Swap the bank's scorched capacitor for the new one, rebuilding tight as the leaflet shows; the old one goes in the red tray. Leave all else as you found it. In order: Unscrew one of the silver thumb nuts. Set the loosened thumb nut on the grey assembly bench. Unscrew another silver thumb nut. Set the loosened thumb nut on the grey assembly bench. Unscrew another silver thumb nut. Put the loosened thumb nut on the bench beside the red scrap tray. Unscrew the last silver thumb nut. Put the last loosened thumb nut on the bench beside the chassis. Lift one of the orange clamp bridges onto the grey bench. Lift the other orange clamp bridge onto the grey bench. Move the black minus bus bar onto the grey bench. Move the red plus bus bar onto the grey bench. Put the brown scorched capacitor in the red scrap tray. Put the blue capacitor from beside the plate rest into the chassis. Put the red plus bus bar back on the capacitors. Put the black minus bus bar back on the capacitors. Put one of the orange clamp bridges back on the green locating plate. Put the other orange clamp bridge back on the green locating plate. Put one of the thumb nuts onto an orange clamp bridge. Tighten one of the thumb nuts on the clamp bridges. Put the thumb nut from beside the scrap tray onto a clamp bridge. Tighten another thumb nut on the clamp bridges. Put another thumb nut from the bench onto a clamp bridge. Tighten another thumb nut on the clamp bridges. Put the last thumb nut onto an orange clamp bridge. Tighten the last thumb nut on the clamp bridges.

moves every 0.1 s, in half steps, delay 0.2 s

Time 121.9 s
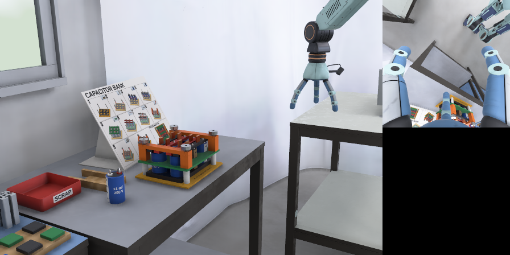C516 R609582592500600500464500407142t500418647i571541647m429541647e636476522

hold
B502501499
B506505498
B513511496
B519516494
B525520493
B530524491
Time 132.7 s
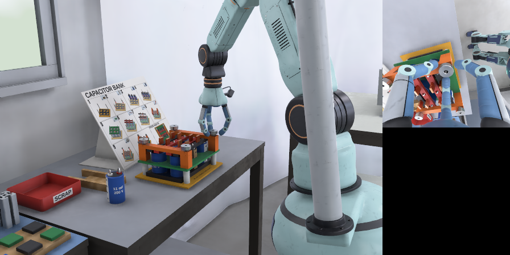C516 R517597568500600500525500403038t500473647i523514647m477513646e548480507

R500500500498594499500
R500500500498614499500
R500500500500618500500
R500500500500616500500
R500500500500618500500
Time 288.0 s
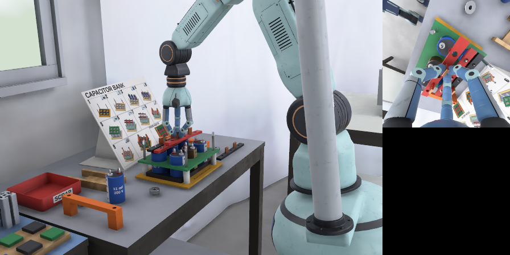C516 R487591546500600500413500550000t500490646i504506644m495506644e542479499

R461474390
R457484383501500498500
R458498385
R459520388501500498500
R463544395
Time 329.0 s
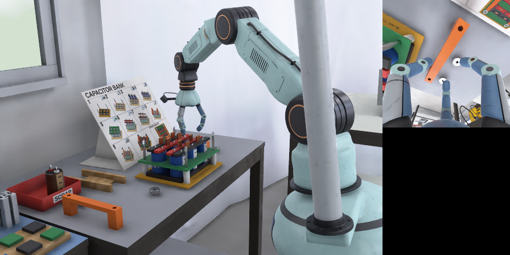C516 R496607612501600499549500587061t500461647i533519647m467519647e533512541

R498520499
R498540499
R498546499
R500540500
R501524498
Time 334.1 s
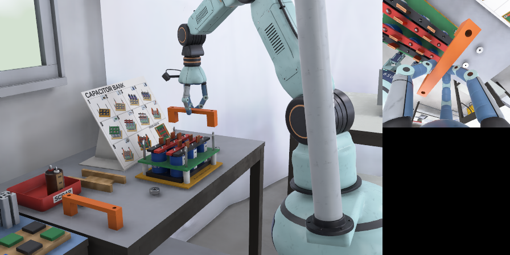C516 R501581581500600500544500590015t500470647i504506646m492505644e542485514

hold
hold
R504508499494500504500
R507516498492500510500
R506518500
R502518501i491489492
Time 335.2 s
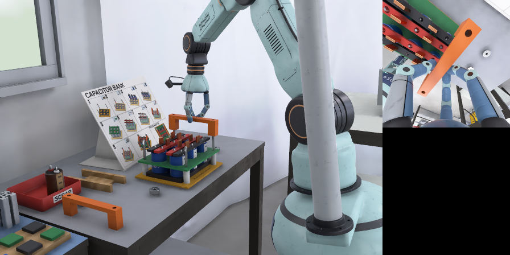C516 R501588581495600496544506590014t500470647i504505646m492505644e542486516

hold
hold
hold
R500508500498500499500
R500520500496502499500
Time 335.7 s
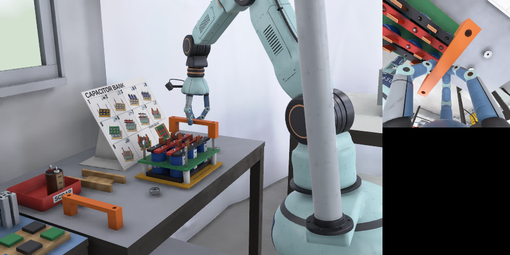C516 R501590580495600496544506590014t500470647i504505646m492505644e542486517

R499526502
R501526503
R502524501
R500518500
R501512498i492489493
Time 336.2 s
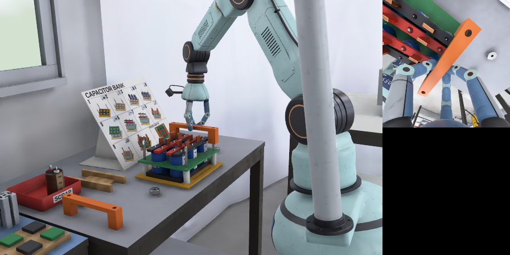C516 R501596581496600494545507589014t500470647i504505646m492505644e541489519

R501508498
hold
hold
hold
R500500500
R498502499
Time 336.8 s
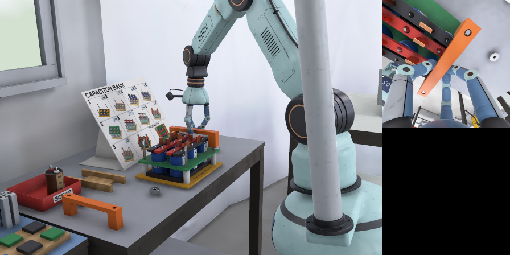C516 R501599581496600494545507589014t500470647i504505646m492505644e540489520

R498506499
R500508500
R502510501
R500512500
R500510500
R500508500t500510496i494493495m507496496
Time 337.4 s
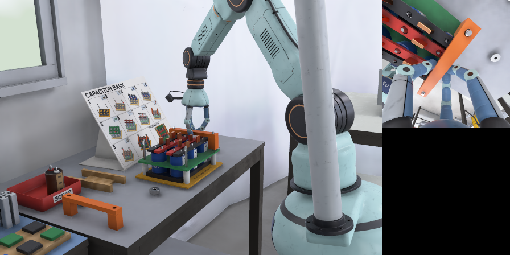C516 R501601581496600494545507589014t500470647i504505646m492505644e539490521

Rt500503499i498497499m502499499
Rt500499500i501501500m499501500
Rt500497500i503502500m497502500
Rt500495500i505502500m495503500
Rt500484500i528514500m480511502
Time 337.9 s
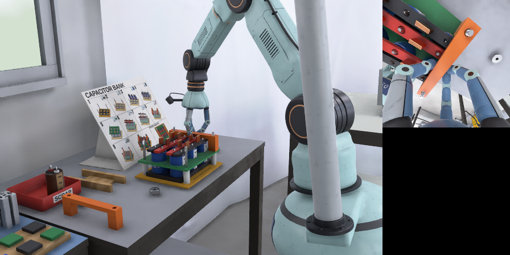C516 R501602580496600494545507589017t500468647i505506646m491506644e539491522

Rt500486500i528514501m479512503
Rt500494500i521511500m482510502
Rt500504500i509504500
Rt500508500m495502500
hold
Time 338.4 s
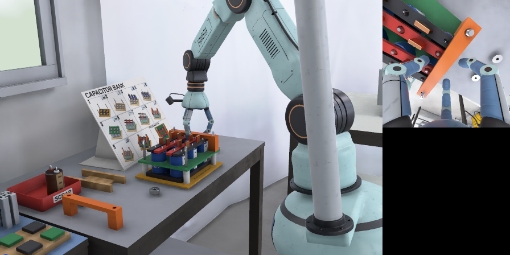C516 R501602580496600494545507589062t500455647i532519646m470518646e539491522

hold
hold
hold
R500482500
R498460499
R493436491500494500500
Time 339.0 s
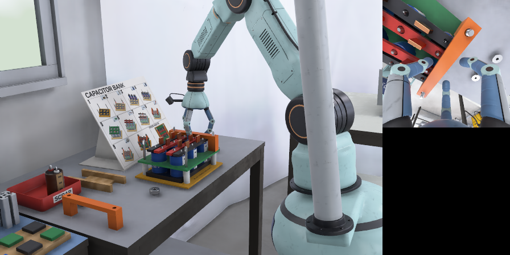C516 R501602580496600494545507589060t500462647i533519647m467519646e539491522

R485426478500486500500
R467442454502472501500
R452470432503454503500
R440496413503430503500
R431514401503410503500
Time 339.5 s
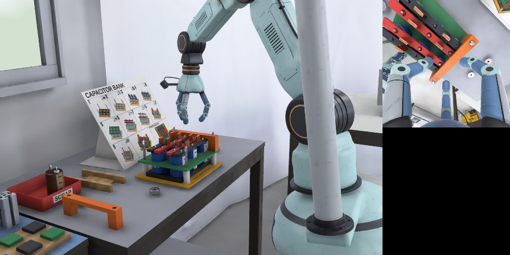C516 R496587573496600495530506595060t500462647i533519647m467519646e542485513

R428522398505402504500
R428522398505400504500
R429524396504398501500
R429524396503396503500
R430522399503398503500
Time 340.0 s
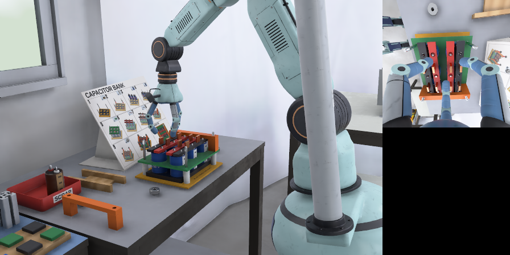C516 R478591545497600497445501583060t500462647i533519647m467519646e538482502

R430522399503400503500
R428524398503400503500
R430524399502398501500
R430524399502398501500
R428522398502398501500
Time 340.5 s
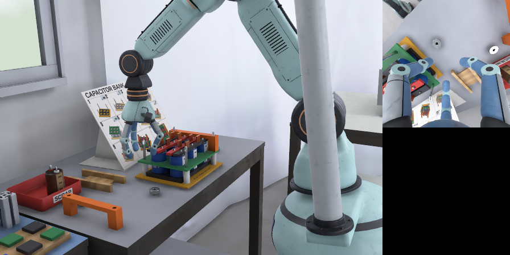C516 R459597516499600499400499500060t500462647i533519647m467519646e528485495

R429522396502402501500
R430524399500414500500
R433524402499436502500
R440520413499458502500
R455514437499478502500
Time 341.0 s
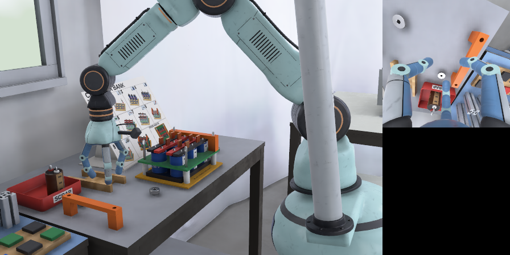C516 R440604488501600500438500422060t500462647i533519647m467519646e514493485

R472510460499492502500
R486504480
hold
hold
hold
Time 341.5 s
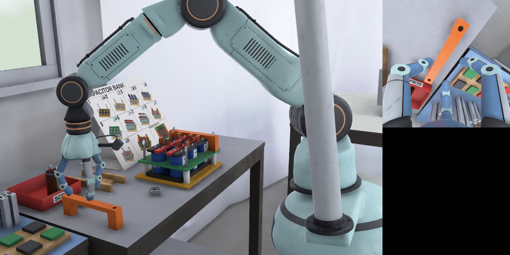C516 R431607475500600500450500413060t500462647i533519647m467519646e506500478

hold
R502520501
R502540501
R502548501501500498500
R500542500
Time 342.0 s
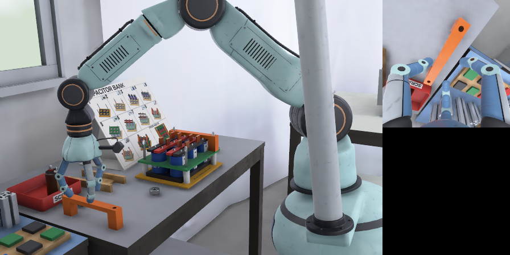C516 R432610475500600500450500414060t500462647i533519647m467519646e505500479

R500524500
R500508500
hold
Rt500506500i496497500m504498500
hold
Rt500506500i496497500m504498500
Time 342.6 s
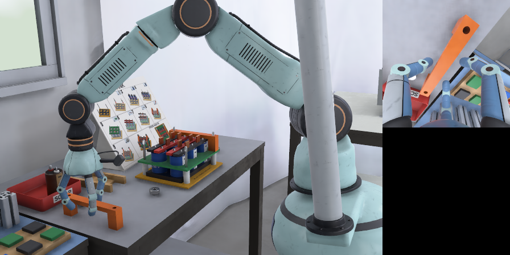C516 R432617475500600500450500414060t500462647i533519647m467519646e502504478

Rt500506500i496498500m504498500
Rt500506500i496498500m504498500
Rt500500499i496498500m504498500
Ri496498500m504498500
Rt500498500i496498500m504498500
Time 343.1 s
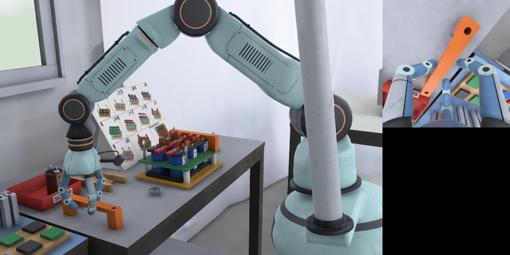C516 R431617475500600500450500414045t500471647i527516647m472516646e502504478

Ri496498500m504498500
Rt500499500i496498500m504498500
Ri496498500m504498500
Ri496498500m504498500
Ri496497500m504498500
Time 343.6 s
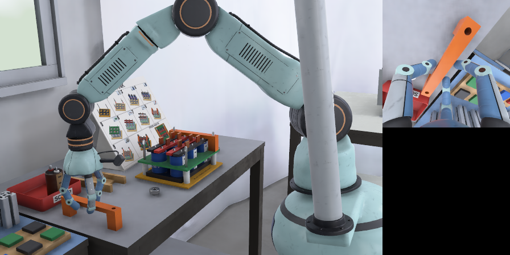C516 R431617475500600500450500414038t500469647i522513647m478513646e502504478

Ri496497500m504498500
Ri496497500m504498500
Ri496498500m504497500
Ri495497500m504497500
Ri495497500m504497500
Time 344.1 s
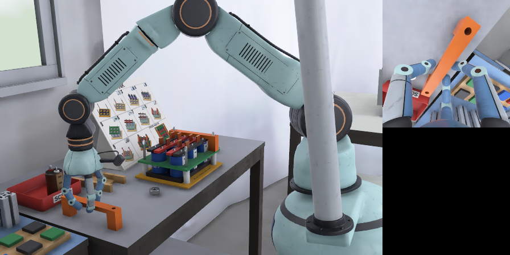C516 R431617475500600500450500414031t500468646i517509647m483510646e502504478

Ri495497500m504497500
Ri495497499m504497500
Ri499500499m505497500
Rm505497499
Rm505497499
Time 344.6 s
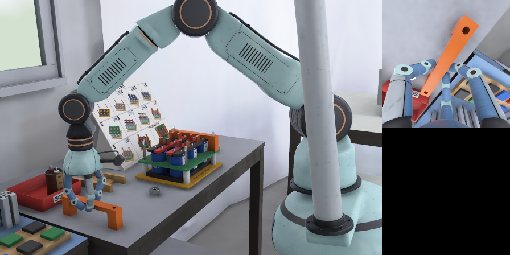C516 R431617475500600500450500414022t500468646i511506647m489507647e502504478

Ri501500500m506497499
Ri499499500m502498499
Rt500505499i494496497m506496496
Rt500510497i489494494m510493492
Rt500512497i488493493m513492491
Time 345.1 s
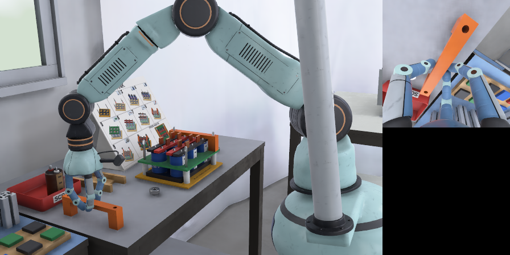C516 R431617475500600500450500414020t500467647i511506646m493505647e502504478

Rm511492492
Rt500511497
Ri490494494
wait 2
R502484501
R504468506
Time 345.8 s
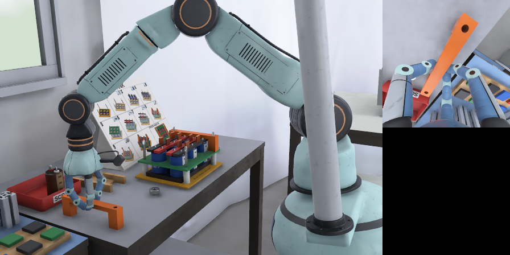C516 R431617475500600500450500414014t500469646i507504645m495504646e502504478

R517462523
R531462543
R549458564
R560454577
R564454582
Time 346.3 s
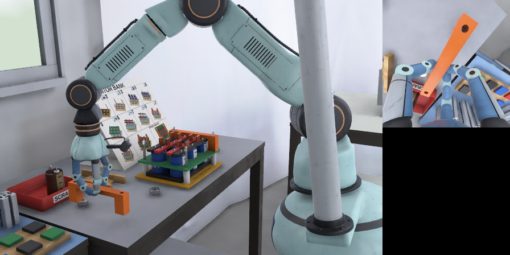C516 R436608482500600500450500414014t500469646i507505645m495504646e507498481

R565454585500502500500
R565454585
R566454587
R565454585
R565454585501502496500
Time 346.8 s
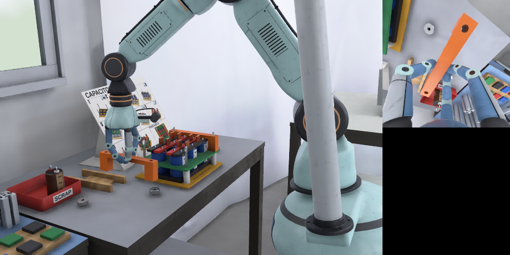C516 R454596505499600499449499414014t500469646i507505645m495504646e524486489

R563454584
R561456584
R554462570
R544472556
R528492535
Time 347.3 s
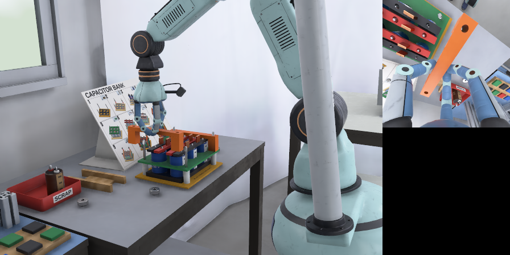C516 R471583529500600499448500414014t500469646i507504645m495504646e537480494

R512508519
R504510508
Rt500511496m510492494
R500500500
hold
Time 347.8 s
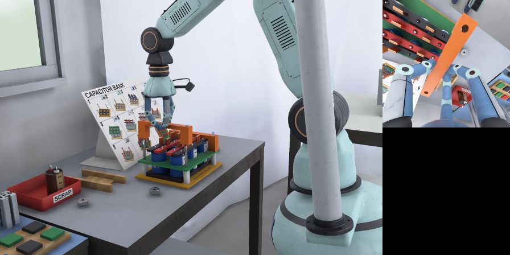C516 R476583536501600500448500414014t500469646i507504645m495504646e540479495

hold
R496500501505502498500
R493502502508502496500
R494502500505500498500
hold
